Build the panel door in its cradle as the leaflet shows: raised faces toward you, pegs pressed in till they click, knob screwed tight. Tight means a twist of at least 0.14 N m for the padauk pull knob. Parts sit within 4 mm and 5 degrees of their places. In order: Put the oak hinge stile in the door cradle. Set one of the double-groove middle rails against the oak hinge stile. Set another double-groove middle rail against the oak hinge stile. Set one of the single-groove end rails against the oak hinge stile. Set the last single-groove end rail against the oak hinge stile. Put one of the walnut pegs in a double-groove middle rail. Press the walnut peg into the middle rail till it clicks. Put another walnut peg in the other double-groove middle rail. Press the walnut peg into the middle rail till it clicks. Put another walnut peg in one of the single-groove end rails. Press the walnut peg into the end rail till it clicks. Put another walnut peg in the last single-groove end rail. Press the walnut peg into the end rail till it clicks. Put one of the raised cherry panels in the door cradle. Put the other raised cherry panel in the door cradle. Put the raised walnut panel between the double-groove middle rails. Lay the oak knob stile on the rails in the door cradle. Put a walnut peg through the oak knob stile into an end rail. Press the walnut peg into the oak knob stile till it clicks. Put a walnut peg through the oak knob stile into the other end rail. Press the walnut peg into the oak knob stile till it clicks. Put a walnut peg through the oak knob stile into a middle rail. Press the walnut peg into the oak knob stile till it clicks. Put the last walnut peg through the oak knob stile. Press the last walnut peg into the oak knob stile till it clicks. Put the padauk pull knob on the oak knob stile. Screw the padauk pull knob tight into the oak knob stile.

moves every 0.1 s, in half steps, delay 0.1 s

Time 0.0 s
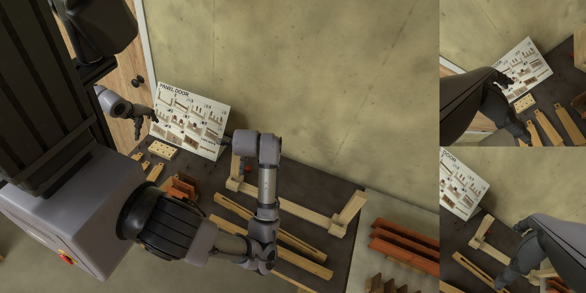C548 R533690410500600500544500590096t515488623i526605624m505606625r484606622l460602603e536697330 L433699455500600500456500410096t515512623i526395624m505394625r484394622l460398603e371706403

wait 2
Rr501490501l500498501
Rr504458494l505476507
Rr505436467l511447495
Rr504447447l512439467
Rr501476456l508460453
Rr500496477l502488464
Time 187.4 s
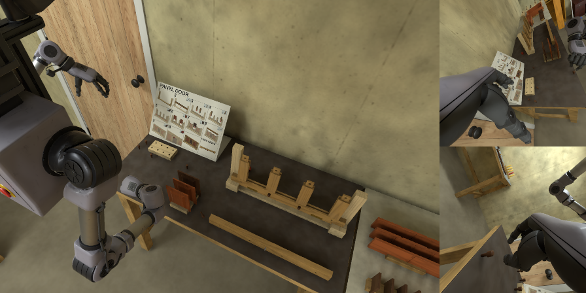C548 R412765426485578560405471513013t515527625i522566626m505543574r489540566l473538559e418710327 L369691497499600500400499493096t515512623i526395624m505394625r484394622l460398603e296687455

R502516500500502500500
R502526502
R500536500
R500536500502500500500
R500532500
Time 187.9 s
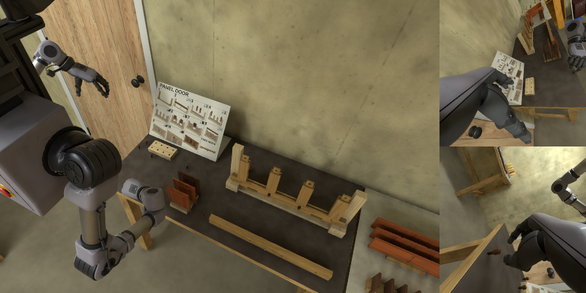C548 R412771426485578560405471514013t515527625i522566626m505543574r489540566l473538559e419711329 L369691497499600500400499493096t515512623i526395624m505394625r484394622l460398603e296687455

R500524500
R500514500
hold
R500502500
Rt500503500i500496500
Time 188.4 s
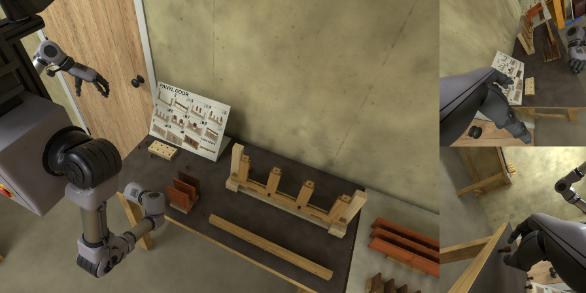C548 R412776426485578561405471514013t515527625i522566626m505543574r489540566l473538559e419711331 L369691497499600500400499493096t515512623i526395624m505394625r484394622l460398603e296687455

Rt500507500i499493500
hold
Rt500506500i499493500
Rt500505500i499493500
Rt500505500i499493499
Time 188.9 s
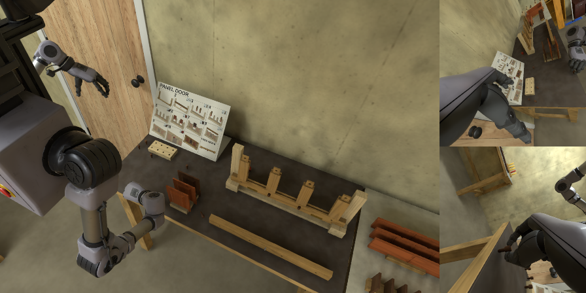C548 R412776426485578561405471514003t515534625i522560626m505543574r489540566l473538559e419711331 L369691497499600500400499493096t515512623i526395624m505394625r484394622l460398603e296687455

Rt501504499i500495498
Rt501507497i499493496m500500497r500500497l500500498
hold
Rt501510498i499491498m500500497r500500497l500500497
Rt502509498m500500497r500500497
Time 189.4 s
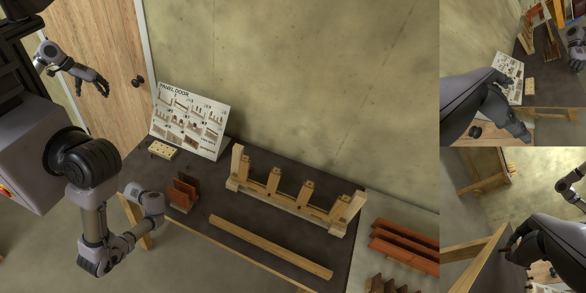C548 R412776426485578561405471514000t514535624i521557625m505544572r489540564l473538558e419711331 L369691497499600500400499493096t515512623i526395624m505394625r484394622l460398603e296687455

hold
Rm500500497r500501497l500501498
R500498500t503510497i499489496m500500497
R500492500t503514496i499485494m500500497r500501498l500501498
R502484498t503515495i499484493m500500497r500501498l500501498
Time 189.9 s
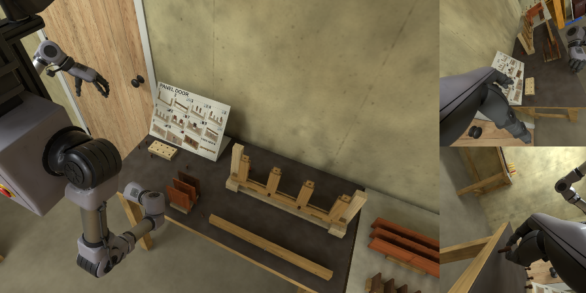C548 R412776426485578561405471514000t514535625i521557627m505544568r489541560l473538555e419711331 L369691497499600500400499493096t515512623i526395624m505394625r484394622l460398603e296687455

R504472496m500500497r500501498l500501498
R510462495500496496500m500501498r500501498l500501498
R525460485501490488500i499485494m500501498r500501498l500501498
R542464474503486482500
R558472461505480476500
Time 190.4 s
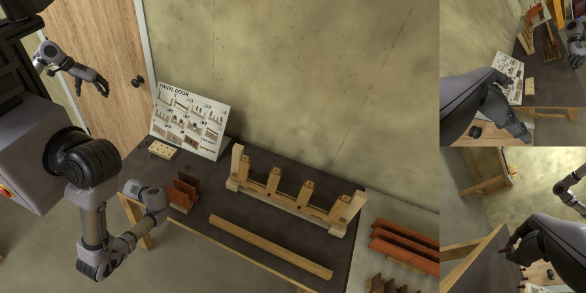C548 R416767424487578561403477509000t513536625i521556626m505545564r488542557l472540552e423710325 L368691497499600500400499493096t515512623i526395624m505394625r484394622l460398603e296687455

R571480456506476470500
R579484453506474468500
R579486453508472468500t505515495
R579490455508472466500
R581492459506474466500
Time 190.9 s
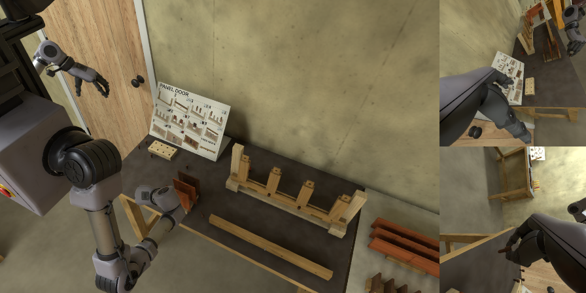C548 R434762413494577563401502488000t513536624i521556626m505545563r488543556l472540551e441706315 L368691497499600500400499493096t515512623i526395624m505394625r484394622l460398603e296687455

R584494463506476468500
R590496463508474468500
R590498467508474468500
R590500473506474468500
R589500485506474466500
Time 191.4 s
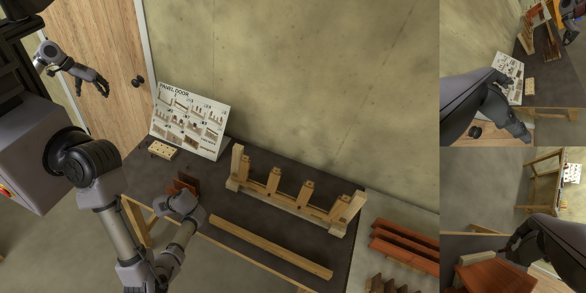C548 R458761402501574567412533465000t514536625i521556626m505545563r488543556l472540551e464695307 L369691497499600500400499493096t515512623i526395624m505394625r484394622l460398603e296687455

R586500497508474466500
R586500509508474464500
R585500519506474464500
R585502525506472464500
R583502527508472464500
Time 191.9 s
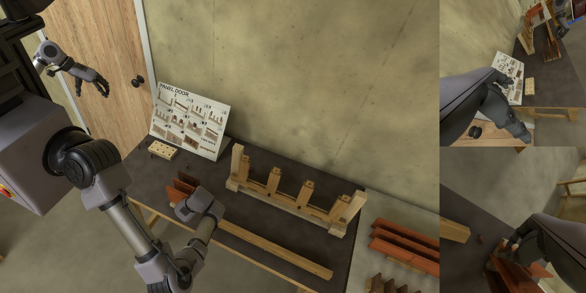C548 R482761402506568573439560449000t514536625i521556626m505545563r488543556l472540551e479687309 L368691497499600500400499493096t515512623i526395624m505394625r484394622l460398603e296687455

R578504529508472464500
R576506533508472462500
R570510538508472462500
R568514542506472462500
R564516544506474464500
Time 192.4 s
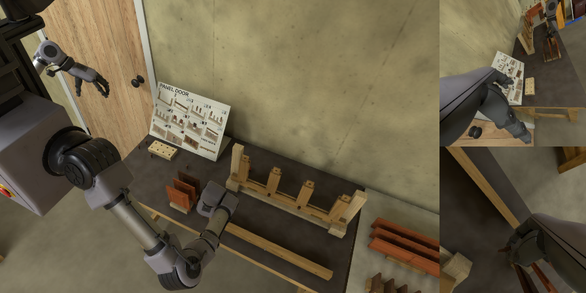C548 R504762411506560579478578442000t514536625i521556626m505545563r488543556l472540551e483689316 L369691497499600500400499493096t515512623i526395624m505394625r484394622l460398603e296687455

R564516544508472464500
R562516542508474466500
R562516542508476466500
R554514541506480472500t506515495
R542514539503484478500
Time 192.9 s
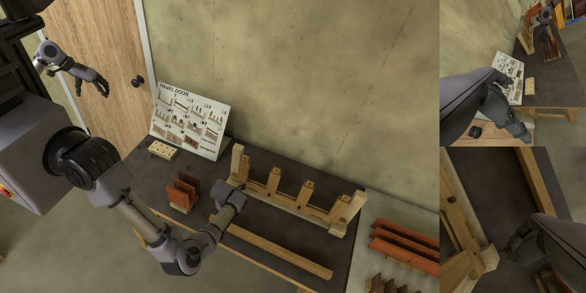C548 R522766423503553584519583447000t514536625i521556626m505545563r488543556l472540551e483695327 L369691497499600500400499493096t515512623i526395624m505394625r484394622l460398603e296687455

R530510532503490486500
R519508525502496492500
R509506517
R501506510
hold
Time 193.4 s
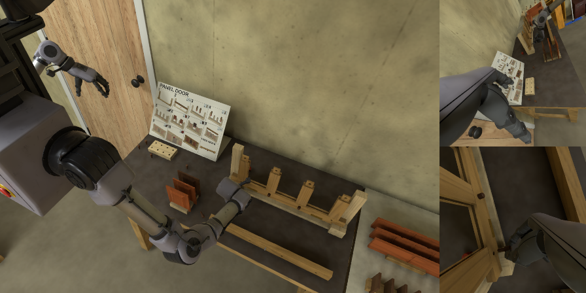C548 R529768430502551586533581451000t516535625i521556626m505545563r488543556l472540551e482698335 L369691497499600500400499493096t515512623i526395624m505394625r484394622l460398603e296687455

R502500502t503515495
hold
R500500500
hold
R500502502502498498500
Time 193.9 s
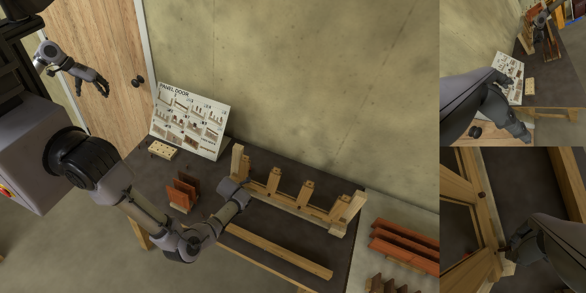C548 R530768431502551586533581451000t515535625i521556626m505545563r488543556l472540551e482698336 L369691497499600500400499493096t515512623i526395624m505394625r484394622l460398603e296687455

R500502504504494498500
R500502506504494498500
R500500508504496498500
R502500508504496498500
R502502506
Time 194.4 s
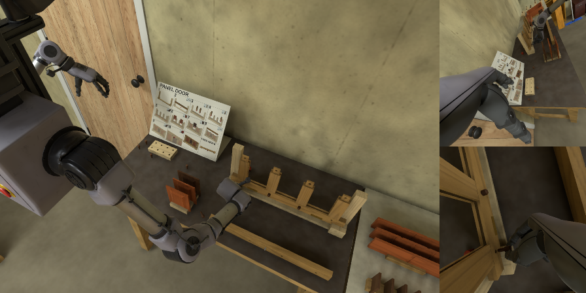C548 R529768433499548588537582455000t515535625i521556626m505545563r488543556l472540551e481699337 L368691497499600500400499493096t515512623i526395624m505394625r484394622l460398603e296687455

R502500504
R502500504
R502500504
R502500506
R504500506
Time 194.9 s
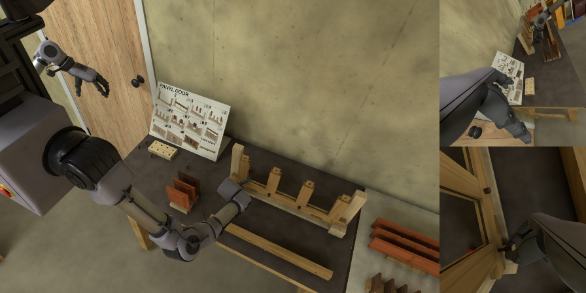C548 R530769434499548588537582456000t515535625i521556626m505545563r488543556l472540551e481699338 L369691497499600500400499493096t515512623i526395624m505394625r484394622l460398603e296687455

R504500506
R504498506
R502498506
R502500506t502515495
R500500500
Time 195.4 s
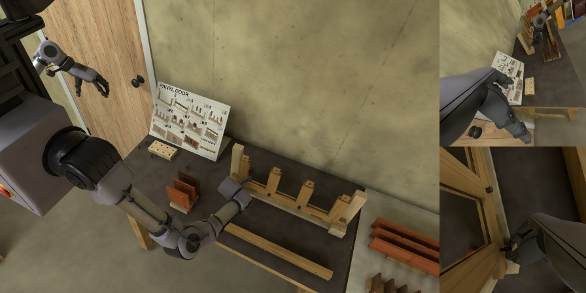C548 R531769435499548588537582456000t515536625i521556626m505545563r488543556l472540551e482699339 L368691497499600500400499493096t515512623i526395624m505394625r484394622l460398603e296687455

hold
hold
hold
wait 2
R502498504t503518494i498482493
R504498506t504520493i498479491
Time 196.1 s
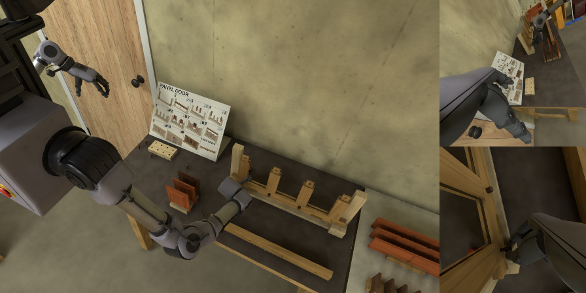C548 R531769435499548588537582456000t515536625i521556626m505545563r488543556l472540551e481699339 L369691497499600500400499493096t515512623i526395624m505394625r484394622l460398603e296687455

R504498508t504521492
R503498510t504515495i499483493
Rt501505499i499494498
R502496506t501499500i500501500
R500496502t501499500
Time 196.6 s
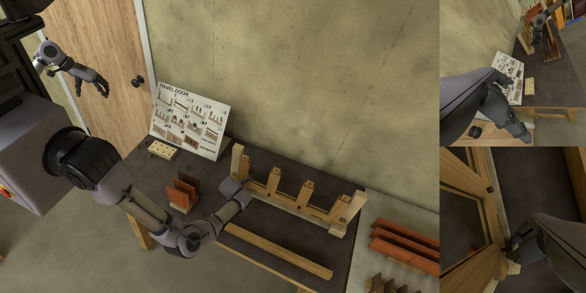C548 R531769436499548588537582456000t513536624i521557627m505545563r488543556l472540551e482700340 L368691497499600500400499493096t515512623i526395624m505394625r484394622l460398603e296687455

R498498498t501499500
R498498492t500499500i500500499
R497498488t500497500i500502500
R495500482t501493500i501507499m500499503r500499503l500499502
R493500482t501503500i500497499m500499511r500497510l501497508
